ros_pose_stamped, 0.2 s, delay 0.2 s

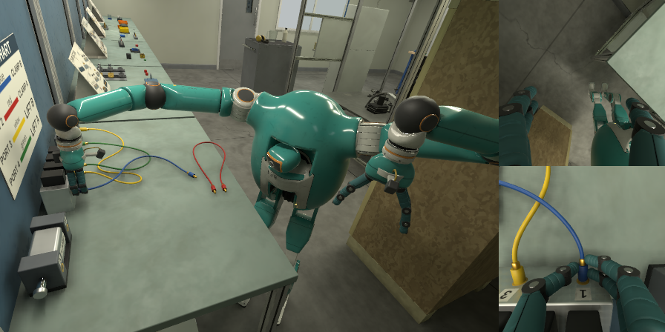R 555 -523 58, 0 -1 -100, 61 79 0, 8, tips 0 -12 145, 12 12 146, -12 14 146. L 397 270 244, 0 0 -100, 0 -100 0, 126, tips 0 75 145, 12 -74 147, -12 -74 147. Base. Camera 962 184 629, -79 -31 -53, -44 89 12
right_pose: {position: {x: 0.5546, y: -0.5233, z: 0.0584}, orientation: {x: 0.325, y: 0.946, z: -0.004, w: 0.003}}
right_gripper: {position: 0.0078}
right_thumb: {thumb_x: 0.0000, thumb_y: -0.0121, thumb_z: 0.1449}
right_index: {index_x: 0.0115, index_y: 0.0118, index_z: 0.1460}
right_middle: {middle_x: -0.0115, middle_y: 0.0139, middle_z: 0.1464}
left_pose: {position: {x: 0.3971, y: 0.2697, z: 0.2443}, orientation: {x: 1.000, y: 0.001, z: 0.002, w: 0.001}}
left_gripper: {position: 0.1261}
left_thumb: {thumb_x: 0.0000, thumb_y: 0.0751, thumb_z: 0.1454}
left_index: {index_x: 0.0115, index_y: -0.0741, index_z: 0.1465}
left_middle: {middle_x: -0.0115, middle_y: -0.0741, middle_z: 0.1465}
base: {forward: 0.0000, left: 0.0000, turn_left: 0.000}

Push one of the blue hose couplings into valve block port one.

right_pose: {position: {x: 0.5617, y: -0.5301, z: 0.0580}, orientation: {x: 0.329, y: 0.944, z: -0.006, w: 0.008}}
right_gripper: {position: 0.0000}
right_thumb: {thumb_x: 0.0000, thumb_y: 0.0100, thumb_z: 0.1336}
right_index: {index_x: 0.0115, index_y: -0.0040, index_z: 0.1381}
right_middle: {middle_x: -0.0115, middle_y: -0.0041, middle_z: 0.1389}
left_pose: {position: {x: 0.3985, y: 0.2688, z: 0.2441}, orientation: {x: 1.000, y: 0.001, z: 0.001, w: 0.000}}
base: {forward: 0.0001, left: -0.0001, turn_left: 0.000}
